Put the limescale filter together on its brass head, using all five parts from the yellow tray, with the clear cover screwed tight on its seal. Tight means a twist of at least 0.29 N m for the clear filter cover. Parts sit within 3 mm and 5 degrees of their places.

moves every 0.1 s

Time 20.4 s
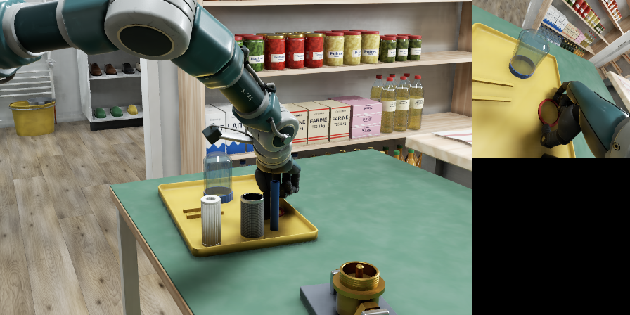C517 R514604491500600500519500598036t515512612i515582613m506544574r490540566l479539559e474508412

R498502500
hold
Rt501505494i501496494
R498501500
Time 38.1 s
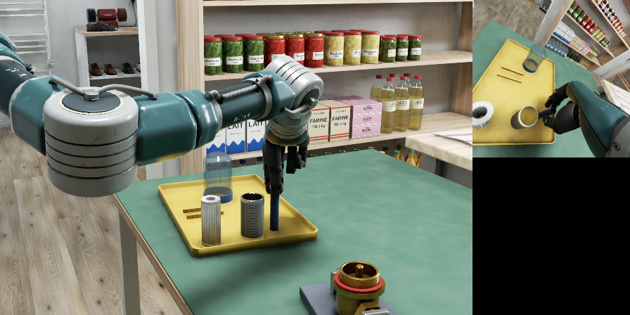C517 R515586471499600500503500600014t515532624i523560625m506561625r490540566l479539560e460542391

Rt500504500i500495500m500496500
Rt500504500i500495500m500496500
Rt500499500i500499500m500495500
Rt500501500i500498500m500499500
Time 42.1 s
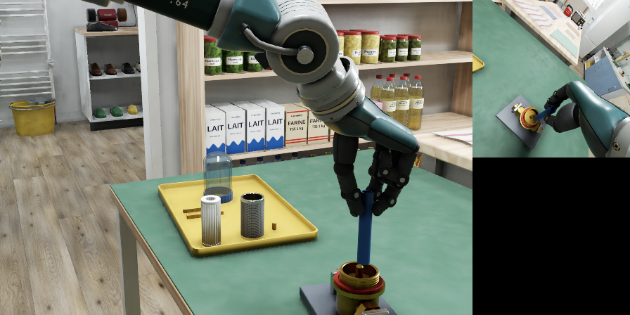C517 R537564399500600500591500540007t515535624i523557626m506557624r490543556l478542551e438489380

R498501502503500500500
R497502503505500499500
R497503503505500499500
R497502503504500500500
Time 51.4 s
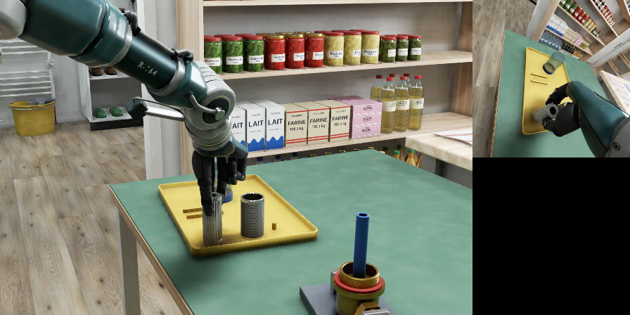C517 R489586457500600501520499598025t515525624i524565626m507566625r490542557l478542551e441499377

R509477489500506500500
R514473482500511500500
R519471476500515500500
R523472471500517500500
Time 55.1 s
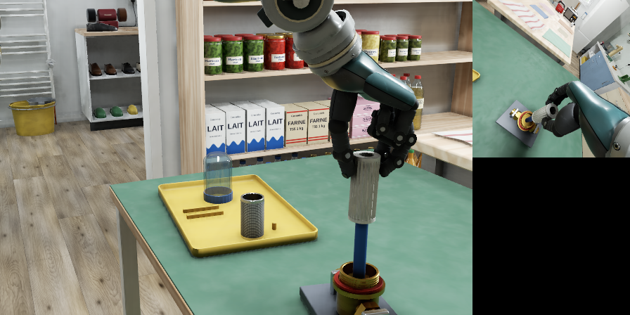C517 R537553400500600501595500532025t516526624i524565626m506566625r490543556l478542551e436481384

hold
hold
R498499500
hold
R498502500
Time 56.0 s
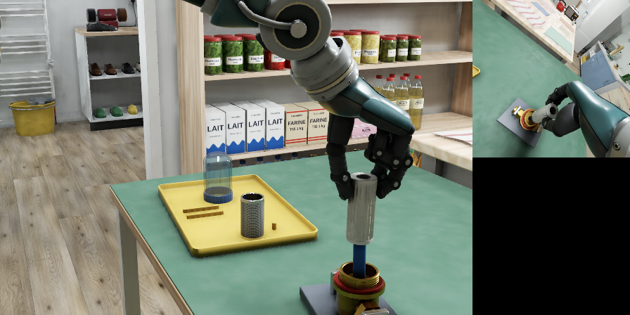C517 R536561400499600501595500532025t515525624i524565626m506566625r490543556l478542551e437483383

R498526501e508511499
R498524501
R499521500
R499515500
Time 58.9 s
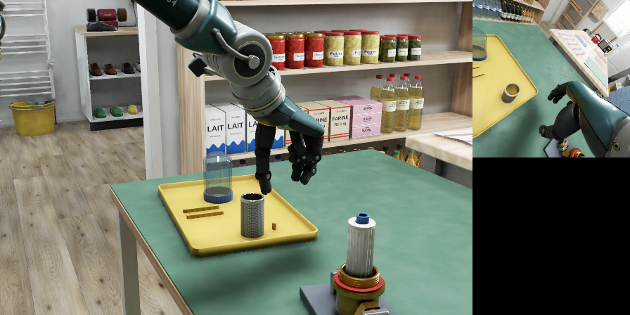C517 R515572444500600500574500567056t514511625i524582626m507583625r490539565l479539559e441478389

R478514543500488500500e518501512
R480514538500489500500
R483511534500491500500
R486510527501493500500
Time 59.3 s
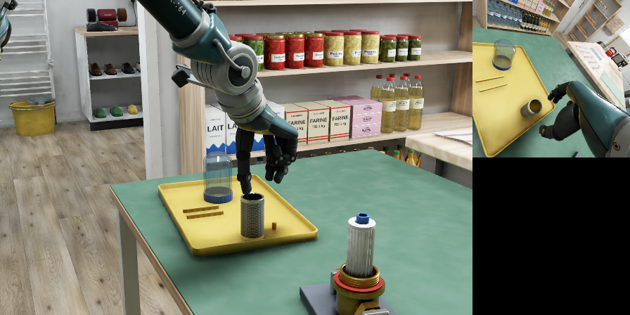C517 R508578460500600500563500578056t514511625i524582626m507583625r490540566l479539559e448477396

R489508520501494500500
R493507512501496500500
R495505507
hold
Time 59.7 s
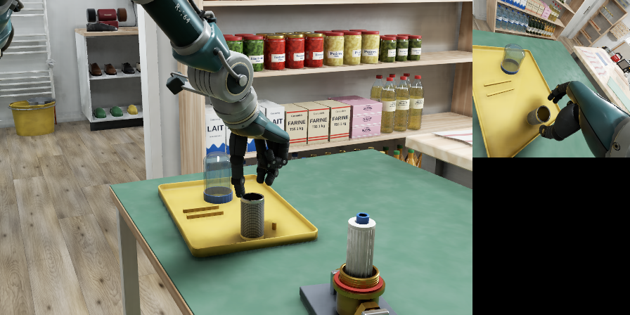C517 R506581465499600500559500580056t514511625i524582626m507583625r490540566l479539559e452478399

R498500502
hold
hold
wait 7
R498503500
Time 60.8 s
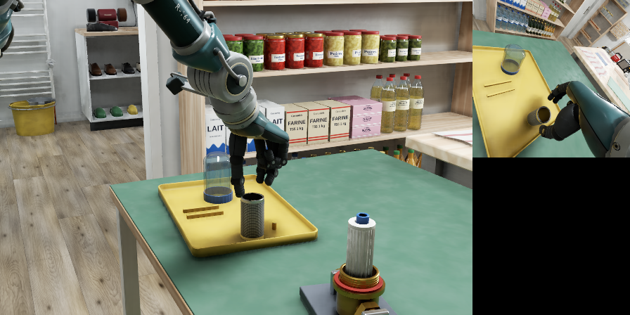C517 R506581465499600501559500580056t514511625i524582626m507583625r490540566l479539559e452477399

R498507500
R498512501
R498514502t501502500i500497500m500497500
R498512501t501504500i500495500m500495500
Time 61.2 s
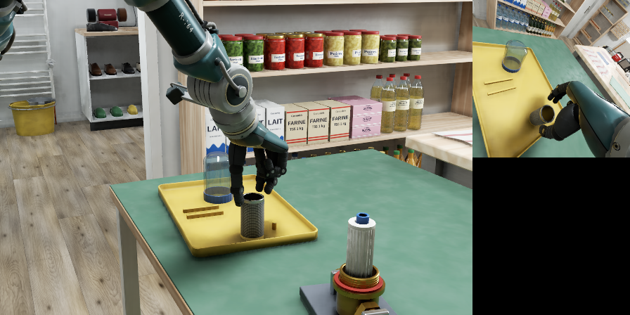C517 R505586465499600501559500580055t515511625i524581626m507582625r490540566l479539559e455478402

R498507501t500504500i500495500
Rt500504500i500495500m500495500
Rt500504500i500494500m500495500
R499500500t500504500i500494500m500495500
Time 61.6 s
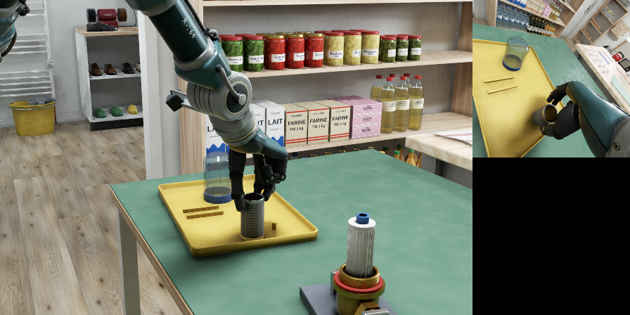C517 R505588466499600501559500580043t515516625i524574626m507575625r490540566l479539559e456479403

Rt500505500i500494500m500495500
Rt500505500i500494500m500495500
R498499500t500505500i500494500m500495500
Rt500502499i500498499m499500500
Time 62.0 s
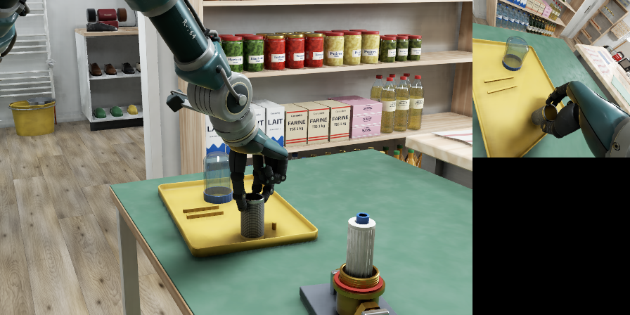C517 R505588465499600501559500580034t515520625i524568626m507570625r490540566l479539559e456479403

Rt500508498i499496499m500498499r500500499
Rt501515497i499494498m500495498r500500497l500500497
Rt501518497i499492498m500493498l501500497
R499499500t502516497i499491498r500500497
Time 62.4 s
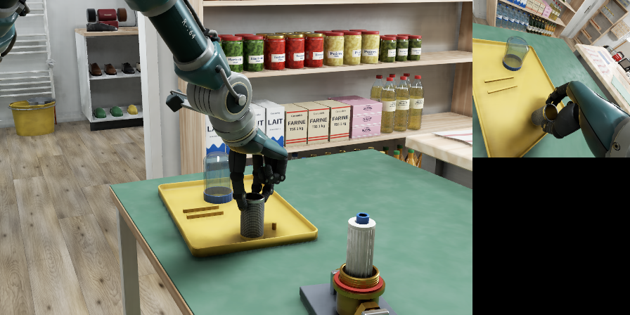C517 R505588465499600501559500580032t515522624i524568626m507570625r490540564l479539557e456479403

R499494499t501516497m499492498r500500497l501501498
R499486497r500500497l501500498
R501476491500502500500m500492497r500500497l500500498e483497483
R505468483500504500500r500500497l500500498
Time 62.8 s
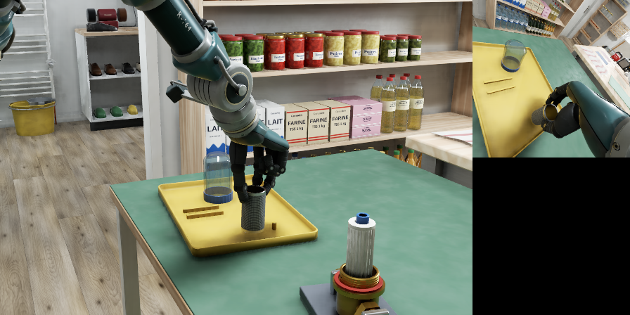C517 R506582463499600501560500580032t515522624i524567626m506570625r490540560l479539555e452478399

R511466471500507500500
R515467462499508500500r500501498l500501498
R517468458499509500500
R517468459500509500500
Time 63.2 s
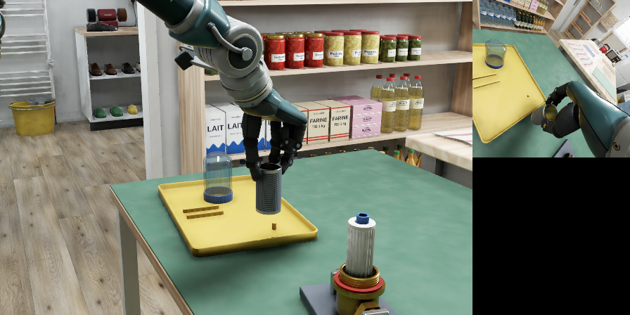C517 R512568448500600501569500572032t515521625i524567626m506570625r490541558l479540552e440478388

R518469458500508500500r499501498l500501499e480504486
R520471457499508500500
R521472455499509500500
R522472453499509500500r500502499
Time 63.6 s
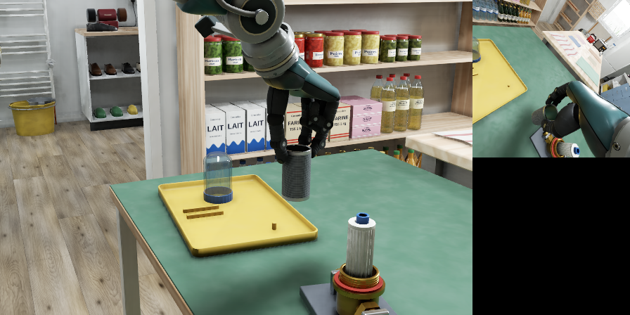C517 R521556429500600501578500563032t515521625i524567626m506570625r490542556l478541551e432480383

R522473454500509500500e498505494
R522476457500508500500
R520481459499508500500
R518488462499507499500
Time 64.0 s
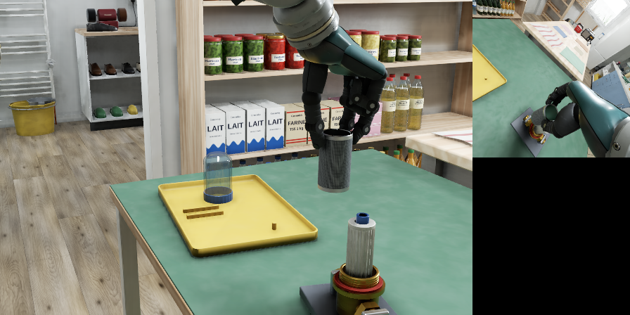C517 R531546410499600501585500553032t515522625i524567626m506570625r490543556l478541551e432482381

R514498470499505499500e508510499
R509507480499503500500
R505510490
R501508497
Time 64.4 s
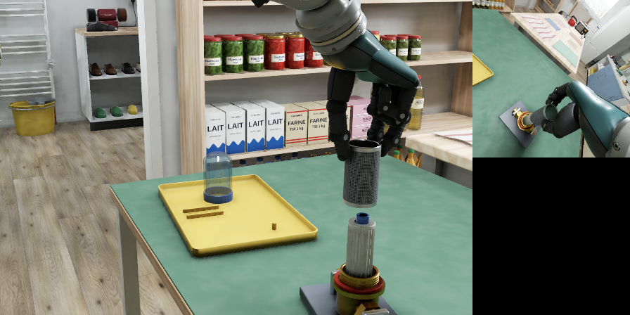C517 R536547400499600500588500548032t515522625i524567626m506570625r490543556l478541551e435485380

R499504501
hold
R499499501
hold
hold
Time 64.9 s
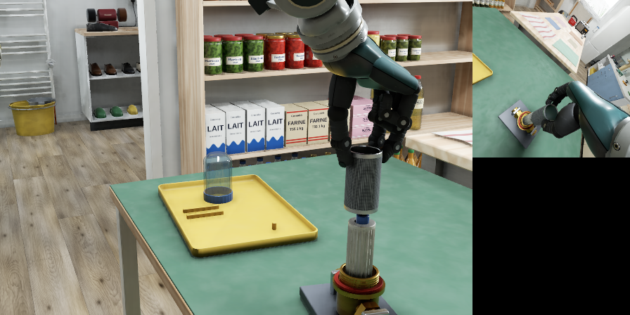C517 R536549400500600500588500548032t515522625i524567626m506570625r490543556l478541551e435486380

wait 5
R499500502
R499501503t502517496i498491498
R500501504
R501501503
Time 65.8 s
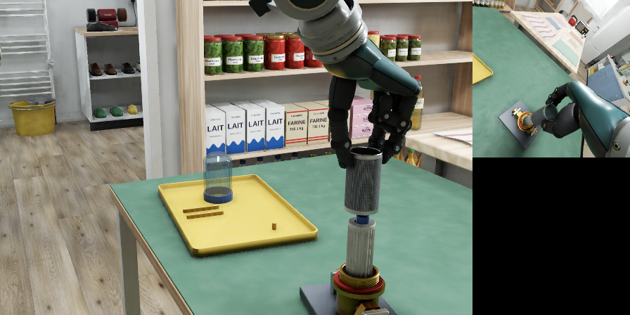C517 R536549401500600500588500548032t515522624i524567626m506570625r490543556l478541551e436486380

R500502502
R500503501
R499504501
R499505501
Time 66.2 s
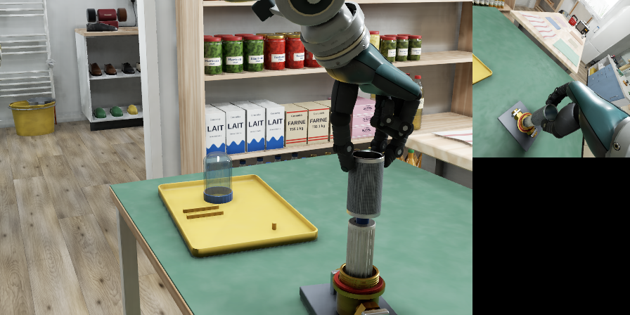C517 R537551402500600500588500548032t515522624i524567626m506570625r490543556l478541551e436487380

R498505501
R498504500
R498504500
R498504500
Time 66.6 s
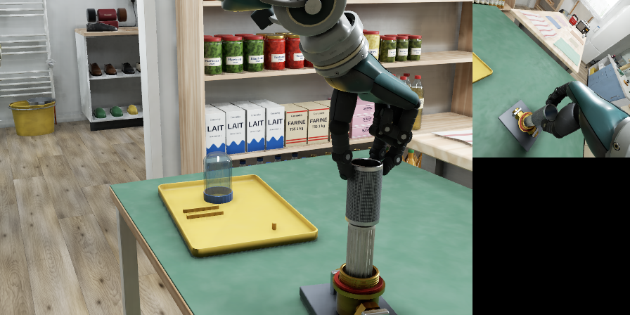C517 R537553402500600500588500548032t515522624i524567626m506570625r490543556l478541551e437488380

R499504500
R500503500
R499502500
hold
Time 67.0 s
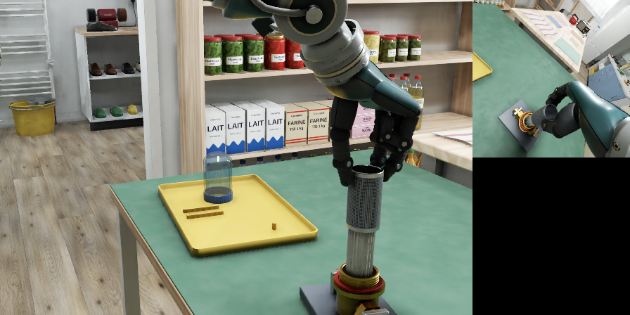C517 R537555401500600500588500548032t515522624i524567626m506570625r490543556l478541551e437489380

R498499501
hold
hold
R499504500
R498510500
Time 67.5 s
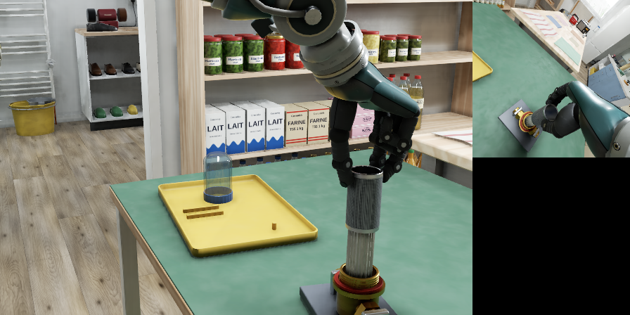C517 R537556401500600500588500548032t515522624i524567626m506570625r490543556l478541551e437489379

R499517500e505507499
R499522501t500516496m500493498
R498525502
R498525503
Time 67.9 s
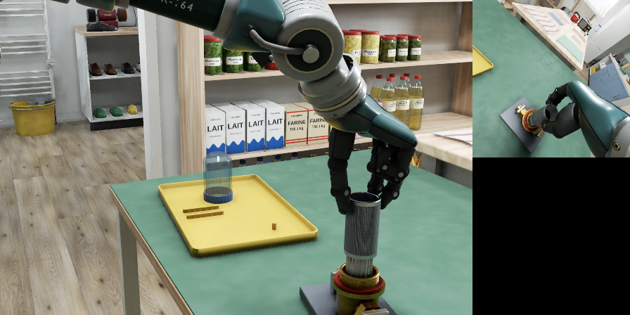C517 R537565401499600500588500548032t515522624i524567626m506570625r490543556l478541551e439492379

R499520501
R499516500
R498510500
R497506501
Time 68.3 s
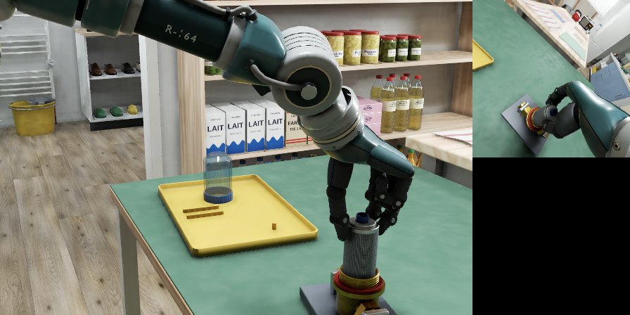C517 R537573402499600500588500548032t514522624i524567626m506570625r490543556l478541551e440495378

hold
R498501500
hold
Rt503516497
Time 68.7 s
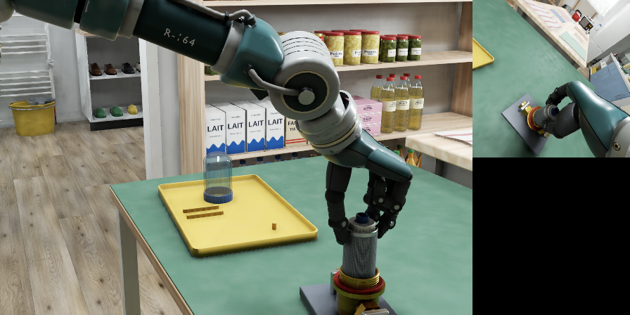C517 R536573401500600500588500548032t514522624i524567626m506570625r490543556l478541551e440495378

Rt502513497i499493498m500494498
Rt501505499i500497499m500498499
R499499501t499500500i500501500m500501500
Rt500499500
R499497501t500499500i500502500m500502500
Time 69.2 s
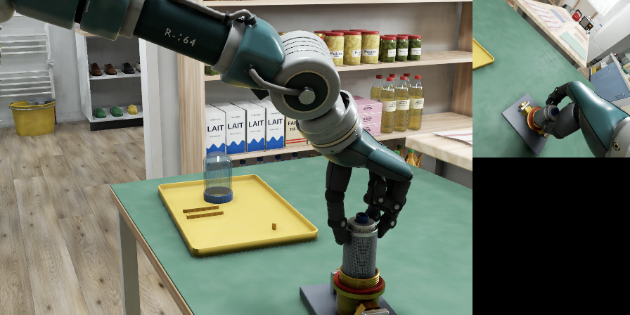C517 R536573402500600500588500548035t514520624i524568626m506571625r490543556l478541551e440495378

R499493501t500498500i500502500m500502500
R498487504t500495500i500506500m500505500r500499501l500500501
R495479513500498499500t501491500i500513500m500510500r500498504l500500503
R490474524500495500500t501499500i500504500m500501500r500499503l500499503e495486504
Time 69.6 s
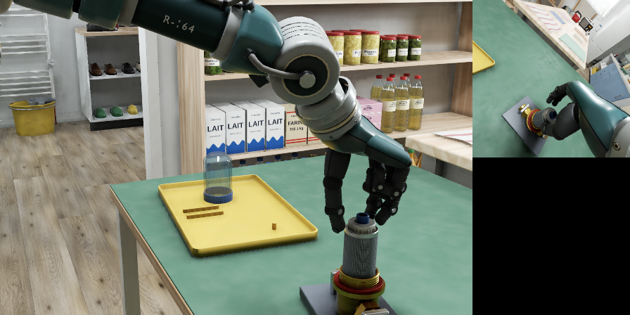C517 R536568404500600500587500549047t514515624i524575626m506577625r490542557l478541552e439493379

R484477535500492500500t501497500i500505500m500503500r500499506l501498505
R479486543500489500500t500493500i500508500m500507500r500499505l500499503
R477495548501487500500t500489500i500512499m500512500r500500504l500500503e498495502
R477500551501487500500t500493500r500500502l500500502
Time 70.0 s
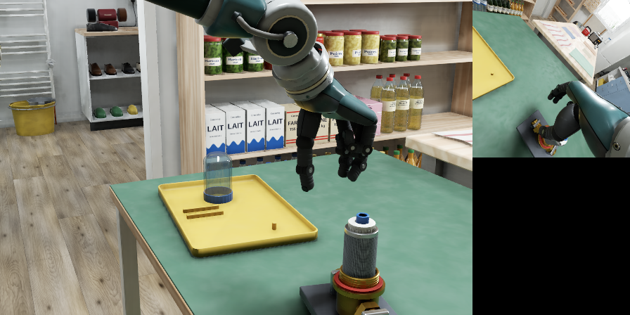C517 R528562421500600500579500562063t515507625i524585626m506585625r490541563l478540557e437486381

R476503552500487500500i500504500r500500502
R476503552500487500500
R476505552501487500500l501500501e511502506
R477506552501487500500r500499501
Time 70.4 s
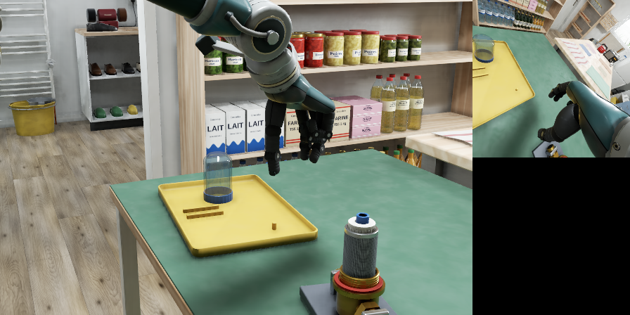C517 R518564444500600500565500576070t515504624i524590626m506589625r490541565l478539559e440485383

R477506551501487500500
R477506551501487500500e519505511
R477506550500487500500
R477506550500487500500
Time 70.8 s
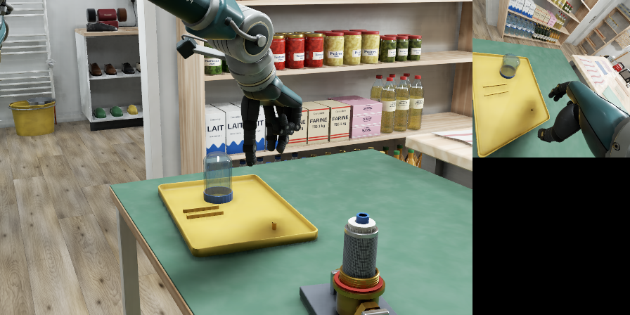C517 R509567466500600500549500587070t515504624i524590626m506589625r490540566l479540559e448485389

R478506549501487500500e524505518
R479506548501487500500
R479506550501487500500
R480506550501487500500e524499533
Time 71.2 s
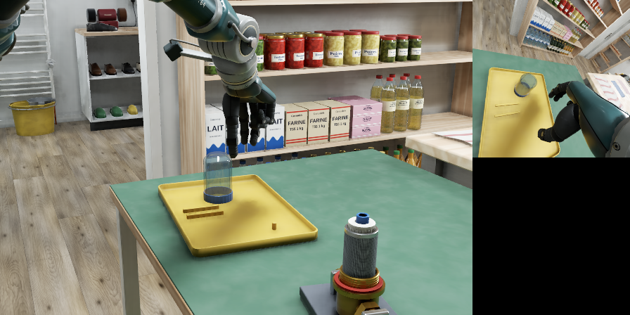C517 R500570487499600500531500595070t515504624i524590626m506589625r490540566l479540559e458485400

R480507547501488500500
R480509542501490500500
R482508533501492500500
R486506524501493499500
